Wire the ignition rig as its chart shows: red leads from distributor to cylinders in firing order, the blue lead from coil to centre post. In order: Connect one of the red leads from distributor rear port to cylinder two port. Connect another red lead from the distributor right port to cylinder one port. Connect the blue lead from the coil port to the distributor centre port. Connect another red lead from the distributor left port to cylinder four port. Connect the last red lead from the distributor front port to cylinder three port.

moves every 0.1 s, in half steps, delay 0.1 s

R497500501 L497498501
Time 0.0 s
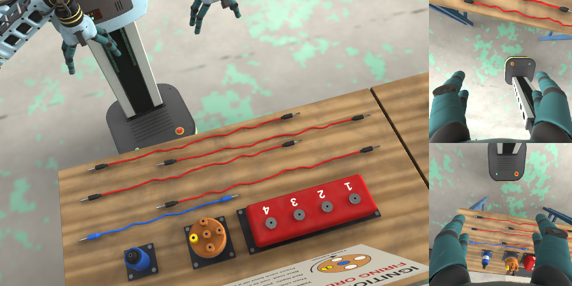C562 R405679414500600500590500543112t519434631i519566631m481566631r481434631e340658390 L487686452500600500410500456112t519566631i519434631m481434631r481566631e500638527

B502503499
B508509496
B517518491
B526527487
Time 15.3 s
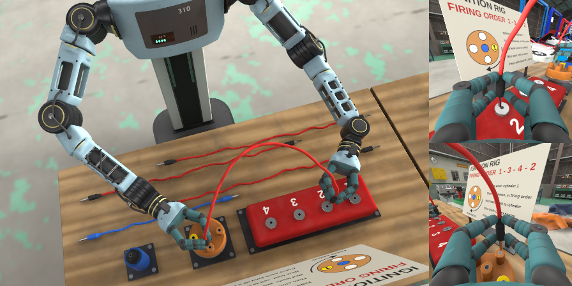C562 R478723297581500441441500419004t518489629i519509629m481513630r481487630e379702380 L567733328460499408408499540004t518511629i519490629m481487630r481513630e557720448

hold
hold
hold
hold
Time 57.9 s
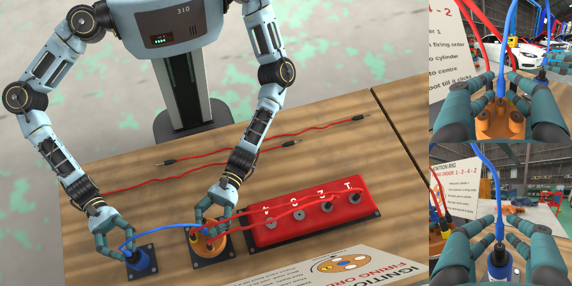C562 R426727292563500422422500437020t518482631i519518631m481518631r481482631e352698394 L479730306455499410410500545020t519518631i519482631m481482631r481518631e534721426

R505476499r500501500 L496472500
R504482500r500501500
L499490502500500500500r500499500
hold
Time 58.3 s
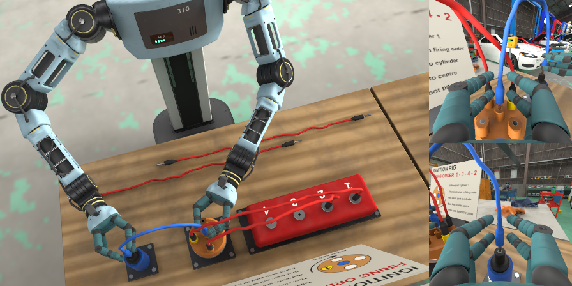C562 R426724292563500422422500437020t518482631i519518631m481518631r481482631e351697394 L478727306455500411411499545020t519518631i519482631m481482631r481519631e533722426

Rt500505500i500496500m500496500r500505500 Lt500495500i500505500m500505500r500496500
Lr500496500
Rt500505500i500496500m500496500r500506500 Lt500495500r500496500
Rt500505500i500496500m500496500r500501500 Lt500495500i500505500m500505500r500496500
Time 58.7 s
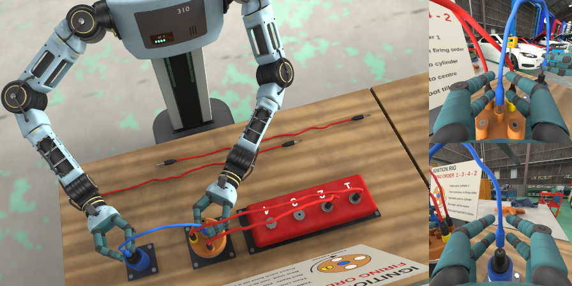C562 R427724292563500422422500437014t518485631i519516631m481516631r481485631e351697394 L478727306455500411411500545014t519515631i519485631m481484631r481516631e533722426

Rt500505500i500496500m500496500 Lt500495500i500505500m500499500r500496500
Rt500505500i500496500m500501500 Lt500495500i500505500m500499500r500501500
Rt500505500i500496500m500501500 Lt500495500i500505500r500501500
Rt500506500i500495500 Lt500494500i500505500
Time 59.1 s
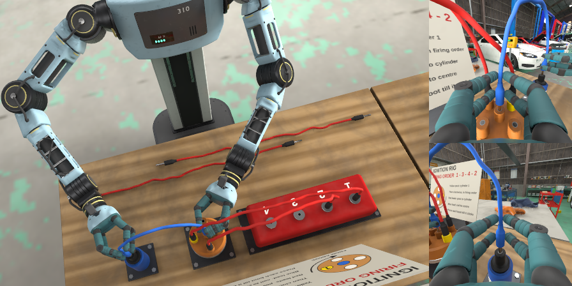C562 R426724292563500422422500437005t518490631i519512631m481515631r481485632e351697394 L478727306455500411411500545005t519510631i519489631m481484632r481514631e533722426

R501500503t500507499 L502502504t500493500i500506500
R501508503t500502499i500494500 L501508503t500493497i500509497m500508498r500493498
R501516503t500509496i500489496m500490497r500511496 L501516503t500483491i500525487m500524490r500477490
R502524501t500519490i500475486m500476489r500525488 L501524503t500474484i500537475m500536479r500465480
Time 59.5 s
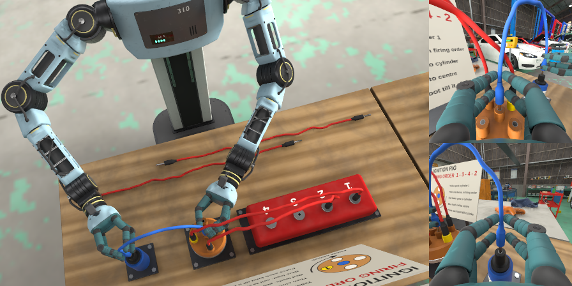C562 R426724292563500422422500437004t518491633i519512632m481516631r481485632e351697394 L478727306455499411411500545003t519508633i519489633m481484632r481514631e533721426

R502532501t500528483i500465475m500465478r500536477 L501532503t500471481i500540470m500539474r500463475
R502532501t500529481i500462472m500463475r500538474 L502532501
R500536500m500464476r500537475 L502534501
R501536498 L502538501i500539472
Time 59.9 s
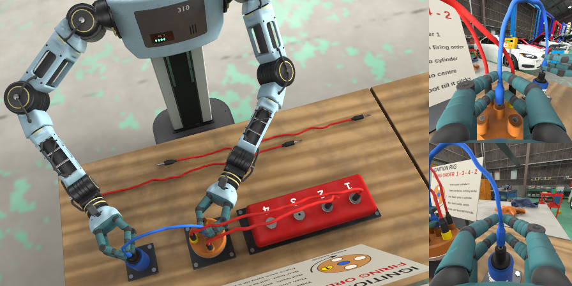C562 R427726292563499422422500437002t519492632i519510631m481513631r481488631e353698393 L478729306455498410410500545001t519508632i519491632m481487631r481511631e533720425

Ri500463473 L502532501
R500520500
R500510500 L502512501
R498496499 L503498499
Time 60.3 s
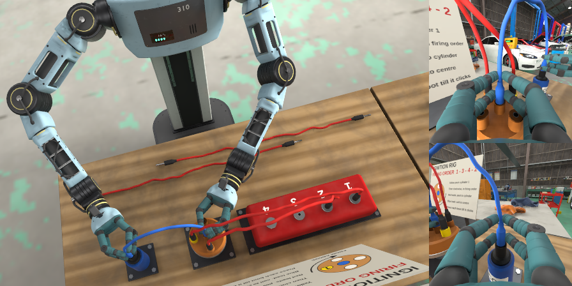C562 R427729292563498422422500437002t519491632i519510631m481513631r481488631e354700393 L478732306455498411410500545001t519508632i519491632m481487631r481511631e533719424

R498488499 L503492499
L503490499
R500490500 Lm500537475
R500490500500500500500
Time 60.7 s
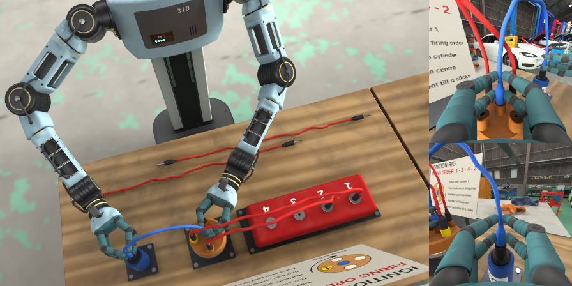C562 R427729292563500423423500437002t519491632i519510631m481513631r481488631e353699393 L478731306455500411411499545001t519508632i519491632m481487631r481512631e534720425

L502492504500500500500
hold
Rt500529482
hold
R502496504500500500500
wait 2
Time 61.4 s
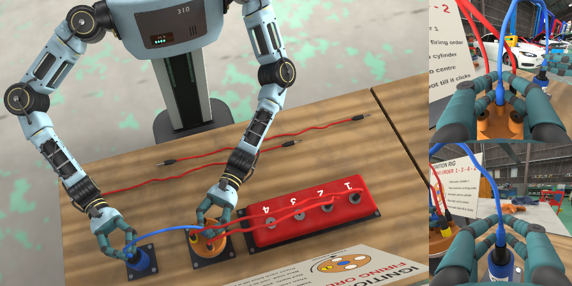C562 R427729292563501423423501437002t519491632i519510631m481513631r481488631e353699394 L478731306455500411411499545001t519508632i519491632m481487631r481512631e534720425

hold
R502496504
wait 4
Rt500525485i500467478m500468480r500532479 Lt500475485i500535476m500533479r500467479
Rt500511493i500483490m500482491r500518491 Lt500490493i500518490m500518491r500482491
Rt500495498i500502498m500499499r500500499 Lt500505498i500498498m500501499r500500499
Rt500491499i500508500m500505500r500494500 Lt500510499i500491499m500495500r500506500
Rt500490500i500510500m500505500r500494500 Lt500510500i500489500m500494500r500506500
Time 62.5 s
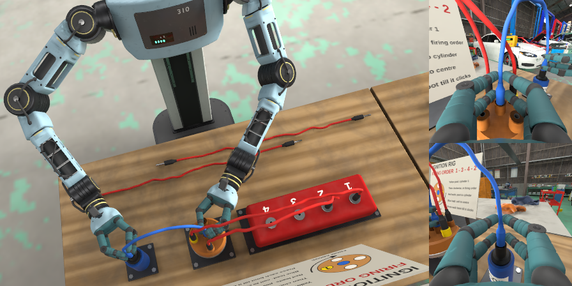C562 R427729292563501423423501437005t519489630i519510630m481514631r481486631e352699394 L479731306455500411411499545004t519511630i519490631m481486631r481514631e534720425

Ri500509501m500505501r500495500 L500498504m500494500r500505500
Rt500498500i500504500m500502500r500498500 Lt500502500i500496500m500497500r500502500
R501500503 Li500499500m500499500
R496496514500496507500t500501500i500499500m500499500 L513498517501500498500i500501500m500501500r500499500
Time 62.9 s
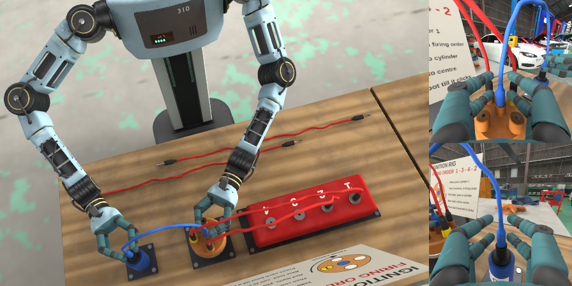C562 R427728292563501423423501437022t519481631i519519631m481519631r481481631e353699394 L479730306455500411411499545022t519519631i519481631m481481631r481519631e534720425

R485490533504492516500 L532494540502502497500
R482488550507488527500 L558492564508504491500
R489492558509486536500 L575492581516508481500i500499500m500499500r500501500
R498498559510484538500 L590494587521510473500i500499500m500499500r500501500
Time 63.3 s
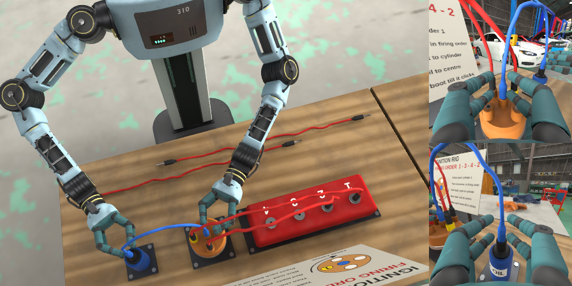C562 R425728297566510426426495433020t519482631i519518631m481518631r481481631e347693397 L485730312454504411411501546021t519519631i519482631m481482631r481518631e542723434

R506502557511486541500 L600498591524510470500t500501500
R510506554513486542500 L604502591525510468500m500499500r500501500e618430564
R514508555513488542500t500499500i500501500m500501500 L606506592526508467500t500502500i500499500m500498500r500501500e608420565
R517508554514488540500 L606508592527506465500r500501500e594414564
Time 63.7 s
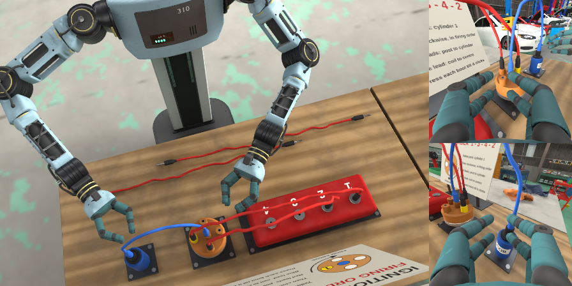C562 R425728305568528432433484427020t519482631i519518631m481518631r481481631e343688400 L499730325452522415414509550022t519519631i519481631m481481631r481519631e556718443

R519510555514488540500i500502500m500502500r500499500 L607508590529504466500t500502500i500498500r500502500
R518510552514486540500t500499500 L606510588530506464500m500499500
R519512551516486540500t500498500m500502500r500498500 L606510585530506464500i500498500m500499500r500502500
R522512550517484538500i500501500 L606514585531508463500t500501500m500499500
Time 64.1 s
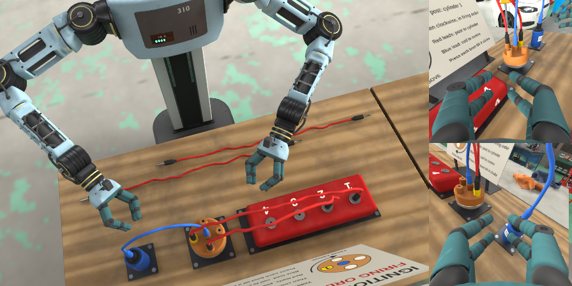C562 R427731314563548439443474422022t519481631i519520631m481519631r481481631e342683401 L518732341457544421418517554026t519521631i519479631m481479631r481521631e571704455

R523512548517484538500i500502500m500502500r500498500 L607514586531508463500t500501500i500498500m500498500
R520512549517482538500t500499500 L608516589531510463500t500502500r500501500
R519512551518482536500t500499500i500502500m500502500r500498500 L608518589533512464500t500501500
R518512552521482535500t500499500m500501500e522488471 L608518589532514465500
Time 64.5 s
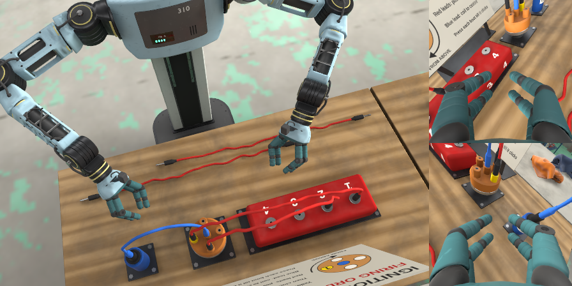C562 R431734323554569452459471413026t519479631i519521631m481521631r481479631e344681397 L539736357467568434426525563029t519523631i519477631m481477631r481522631e578690468

R520512553521480535500t500498500i500501500m500501500 L611518588533516468500
R521516556520478533500i500501500m500501500r500499500 L611520588532518470500
R521518559521476531500 L610520585531520472500
R524522562521476531500 L608524584531522474500
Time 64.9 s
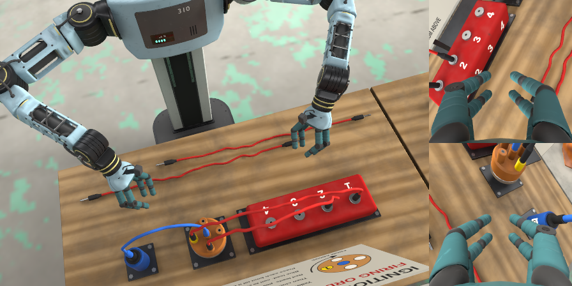C562 R434736331544582465474474407029t519477631i519522631m481522631r481478631e347680394 L555739370475582448436526572030t519523631i519477631m481477631r481523631e579684474

R526522566521474531500 L606526585532522477500
R528526574520472530500 L606528585530524480500
R530530583519472527500 L608528584531524483500
R531536594516472528500 L609528582531526483500
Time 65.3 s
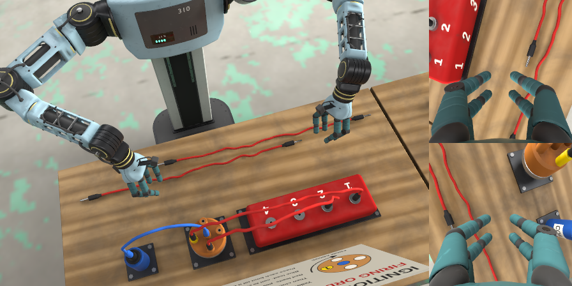C562 R438741342533593481492483402030t519477631i519523631m481523631r481477631e352680388 L574743385482592466450521584030t519523631i519477631m481477631r481523631e579680479

R531538602513472529500 L609528582529526482500
R528540599511474529500e553504464 L604530579529526482500
R523538595511476532500 L597534575528524479500
R517538577510478531500 L582538566526520478500
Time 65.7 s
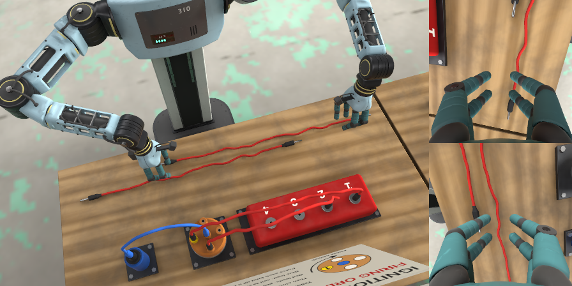C562 R444747359518598493510491401030t519477631i519523631m481523631r481477631e360681383 L592748399487598484465511593030t519523631i519477631m481477631r481523631e579679480

R510538559509482528500 L565540554522516478500
R506530538507488520500 L544532540517510482500
hold
R499506509
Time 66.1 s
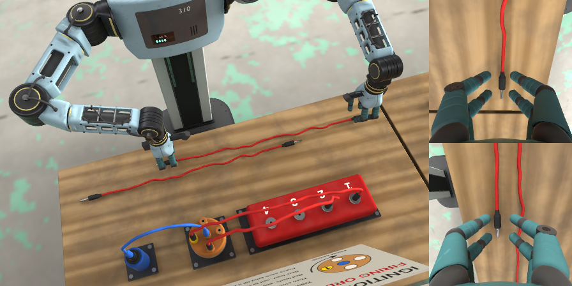C562 R446754370502600499522499403030t519477631i519523631m481523631r481477631e369683378 L605755409497600498476501597030t519523631i519477631m481477631r481523631e579681479

L500500504
hold
R497500501
hold
hold
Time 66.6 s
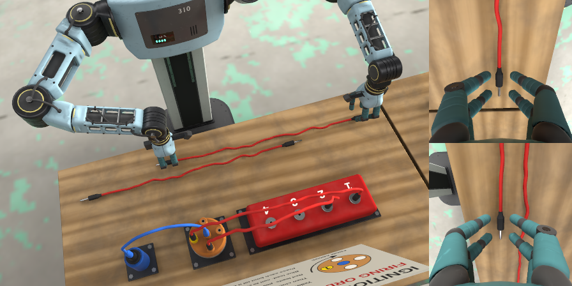C562 R446755371500600500523500403030t519477631i519523631m481523631r481477631e371683377 L606756410499600500476500597030t519523631i519477631m481477631r481523631e579681479

R496500500 L496498500
R493502500
L496498500
hold
hold
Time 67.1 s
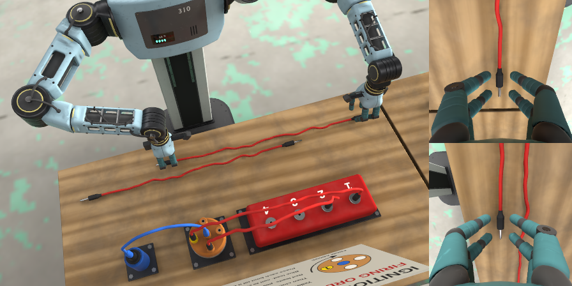C562 R445755371500600500523500403030t519477631i519523631m481523631r481477631e370683377 L606756410499600500476500597030t519523631i519477631m481477631r481523631e579681479

R499502502 L497500501
R502512501 L497512501
R503524502i500499500m500499500r500501500 L498524499498502499500i500501500m500501500r500499500
R503532502499502502500t500504499i500494498m500493498r500506498 L498532499t500496499i500506498m500507498r500493498
R501536503t500504500i500496500m500496500r500504500 L498532499t500496500i500504500m500504500r500496500
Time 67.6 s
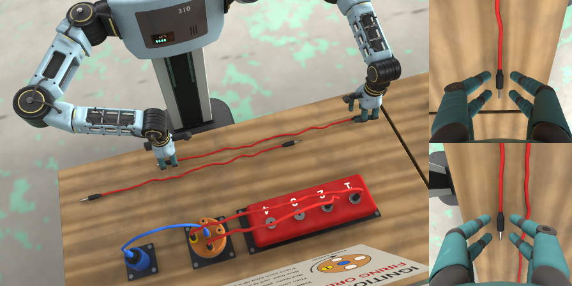C562 R446757371500600500523500403030t519477631i519523631m481523631r481477631e371684377 L606758409499600500476500597030t519523631i519477631m481477631r481523631e579682478

R498534503t500502500i500496499m500496499r500504499 L497528501t500498500i500504499m500504499r500496499
R497528501t500505499i500492498m500492498r500508498 L497524501t500495499i500508498m500508498r500492498
R497520501t500501500i500499500m500499500r500501500 L496516502t500499500i500501500m500501500r500499500
R497512501t500505498i500494498m500493498r500506498 L497508501t500495498i500506498m500507498r500493498
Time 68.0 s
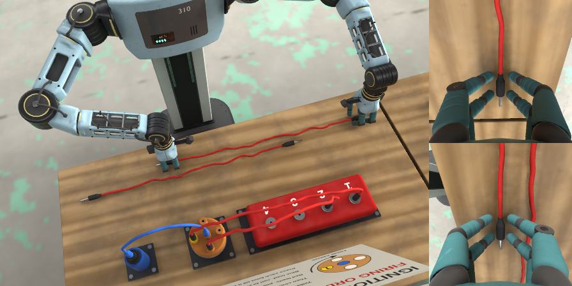C562 R446763371499600500522500403021t519480631i519518630m481517630r481482630e372687377 L606763409499600499477500597021t519519631i519482630m481482630r481517630e579684477

R498508499500500500500t500500501i500501501m500500501r500499501 Lt500492498i500511497m500512496r500489496
R498508499t500504499i500494498m500493498r500506498 L498506499t500491497i500514495m500515495r500486495
Rt500507498i500489496m500487496r500512496 Lt500492498i500512496m500515495r500486495
Rt500509497i500487495m500486494r500514494 Lt500494498i500509496r500485494
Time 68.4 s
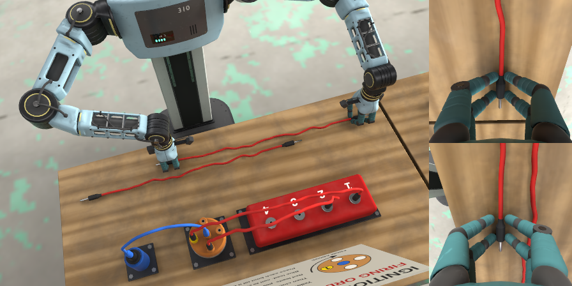C562 R446764371500600500523500403014t519483630i519513629m481514630r481485629e373687377 L606764409500600499477501597005t519512628i519491628m481487629r481514629e579684477

Rt500508498i500489496m500485495r500514495 Lm500514494
Rm500485495r500515495 Lt500494498i500510496m500515494
Ri500491497
Rt500506498
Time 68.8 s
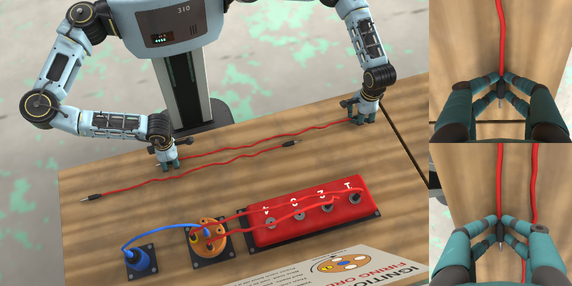C562 R446764371499600500522500403004t519488629i519509628m481513629r481486629e373687377 L606764409500600499477501597005t519511629i519491628m481487629r481514629e579684477

Ri500490496m500485494r500516494 Lr500484494
Rm500484494
Rt500507498
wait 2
Ri500489496
R499502502503498495500t500507497i500489495 L498500499499500502500
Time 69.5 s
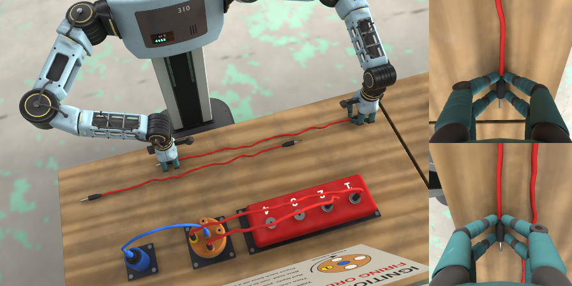C562 R446763371499600500522500403004t519488629i519509628m481513630r481486630e373687377 L606764409500600499477501597004t519511629i519491628m481487629r481514629e579684477

R500490500505494487500 L495492497497498505500
R504478498508492479500r500517493 L493484492495496509500
R509468496508490475500m500484493 L488476488491494511500
R512460495507492472500r500517493 L486472485490494513500
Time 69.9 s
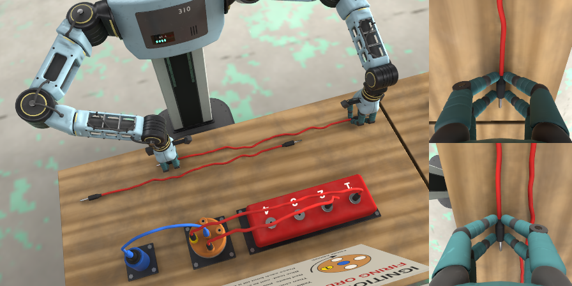C562 R447761371508600503526501404004t519488629i519509628m481513630r481486630e368687379 L605762408496600497475502597004t519512629i519491628m481487630r481513630e579684477

R516458493507492472500m500483493 L481472482489492515500t500493498
R518458489505494471500 L478474478489492515500
R521458487505494471500 L476476477489492515500m500516494
R521460487504496470500e480490511 L476478477490492513500r500484494
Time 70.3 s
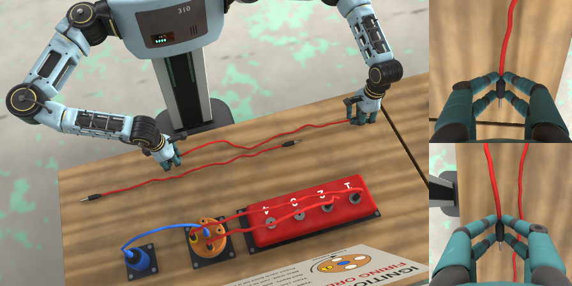C562 R450754369523597507530500405004t519488629i519509628m481513630r481486630e364686381 L602758405489599491471505596004t519511629i519491629m481487630r481513630e579683477

R522460485504496470500t500508497 L475478476490492513500i500511495
R523462484501498470500 L474478473490492513500t500493497r500483493
R524464479501500470500 L472478472489492515500i500512495m500517493
R525466477501502470500i500488495 L473478470489492515500
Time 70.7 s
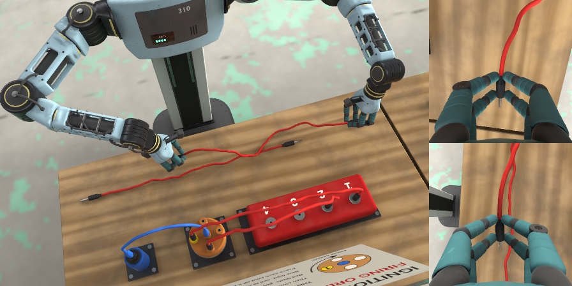C562 R455747367539592510532496405004t519488629i519509629m481512630r481486630e361684382 L598755400482597485466508594004t519511629i519491629m481487630r481513630e579683477

R525466477501504470500r500518493 L473478470487492514500
R525466477499506469500 L472478469488492512500
R525466477499506469500 L470478468490492513500
R525468477499506469500 L468478467489492515500
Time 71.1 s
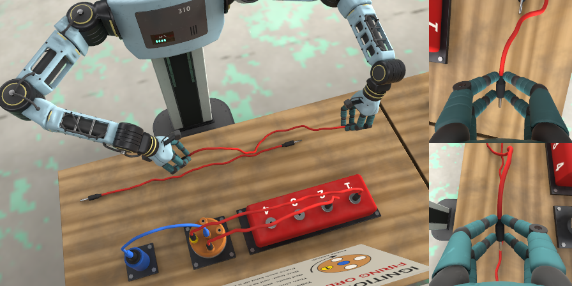C562 R461741362556582509528491404004t519488629i519509629m481513630r481486631e358685384 L593751394475594477460512591004t519511629i519491629m481487630r481513630e579684476

R525470477500508472500 L469478466489492515500e501502487
R525472477500510472500 L467480465489492515500
R525472477501510470500 L469480466490492513500
R523474476503510471500 L467480469490492513500
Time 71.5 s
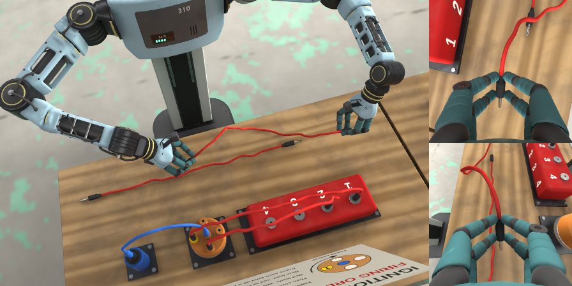C562 R465736358567574506522488403004t519488629i519509629m481513631r481487631e357686385 L588748388469590471455513589004t519511629i519491629m481487630r481513630e579684475

R521474475503512471500 L467480469487494514500
R521474475502512473500 L467480469487494514500
R523474476502514473500 L468482467489494515500
R522476478504514473500 L468482467489492515500
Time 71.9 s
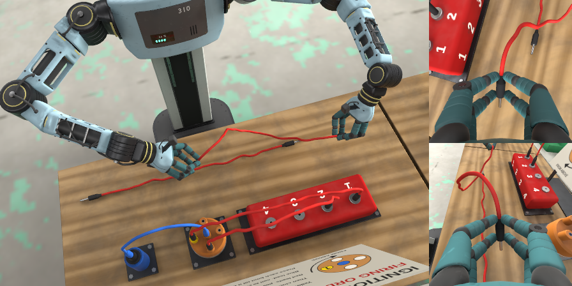C562 R470731353580560502513486402004t519488630i519508629m481513631r481487631e357689386 L582744381463585463450515586004t519511629i519491629m481487630r481513630e579685473

R522478478504514473500m500482492 L466482466489492515500
R520480477504514473500 L466484466489494515500
R520482477505514475500 L466484466489494515500
R519482476505516475500 L466484466489494515500
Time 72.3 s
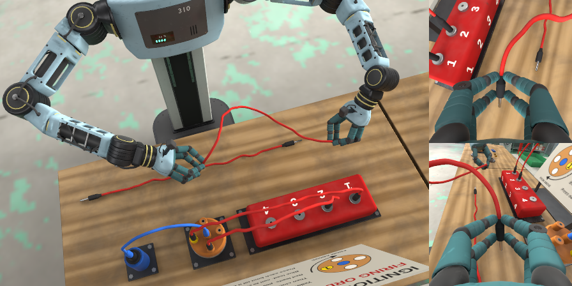C562 R474727349588547497503488401004t518488630i519508629m481513631r481487631e358693387 L577742375457579457446516583004t519511629i519491629m481487631r481513630e579686472

R519482476505516475500 L468484467489494515500
R519482476505516475500 L466482466489494515500
R517482475505516475500 L465482465489494515500
R517484475504518477500 L465482465489494515500
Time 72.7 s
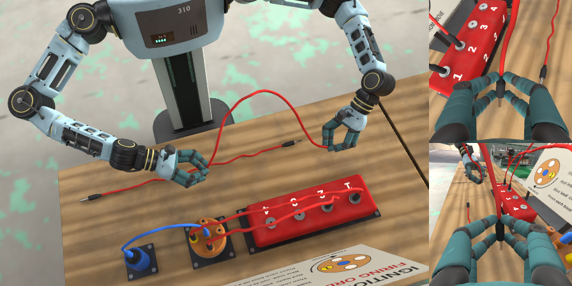C562 R477724345593536491494492401004t518488630i519508629m481513631r481486631e359695387 L572739370453574451442516580004t519511629i519491629m481487631r481513630e579688470

R517486475502518476500 L464484467489496515500
R515488474502520476500 L465486468489496515500
R514488476502520476500 L465486468489494515500
R516488477501520478500 L466486466489494515500
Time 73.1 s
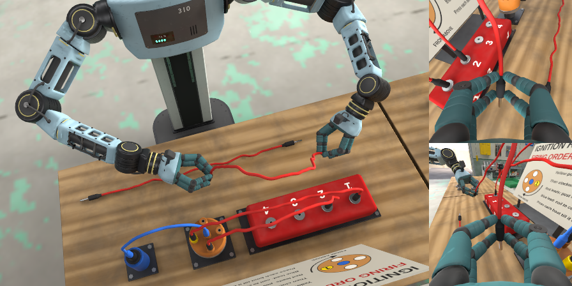C562 R480722340595523482482496402004t519488630i519508629m481513631r481486631e361700388 L566737363448566446438515577004t519511629i519491629m481487630r481513630e578690468

R515490479500522479500 L466486466489494515500
R515492479500522479500 L467486465489496515500
R513494478499524481500 L466486466489496515500e495512481
R512494479498524480500 L465486465489494515500
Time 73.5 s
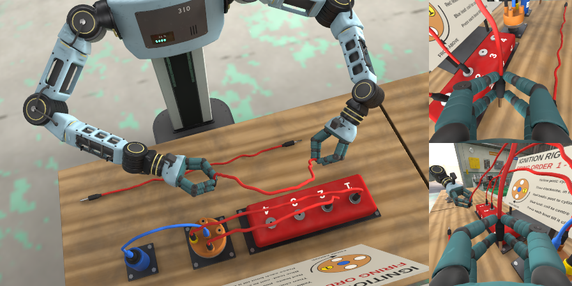C562 R483720335595512470470499405004t519488630i519508629m481512631r481486631e363706389 L560734357445558441435514575004t519511629i519491629m481487630r481513630e577693465

R510494478497524482500 L465488465489494515500
R509494480497524482500 L463488464489494515500
R508494479496524484500e526534511 L462490466489494515500
R507496481495526485500e528534512 L462490466489494515500
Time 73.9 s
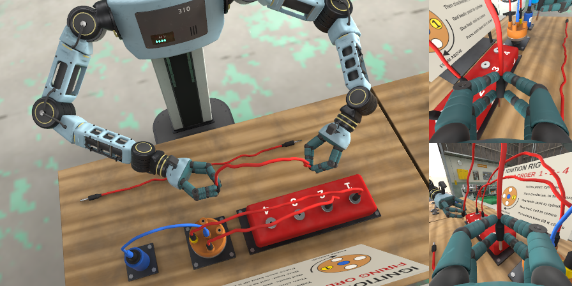C562 R485719331590502457457502410004t519488630i519508629m481512631r481486631e367711390 L554732350442549435431513572004t519511629i519491629m481487630r481513630e576695462

R507496481494526487500e531532511 L462490466487494514500
R507498481494526487500e533530507 L465490465488494512500
R507500481494526487500e534528506 L465490465490494513500
R507500481493528489500e536528505 L465490465489492515500
